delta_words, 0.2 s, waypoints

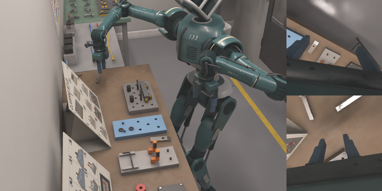R -264 987 1649, 0 100 0, 31 0 95, 42. L 232 882 1178, 0 100 0, 49 0 -87, 110. Base. Camera 1108, -2 58 81, 100 3 0

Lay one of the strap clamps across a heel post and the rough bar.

R left 3 away 2 cw 2 L right 0 B500500500
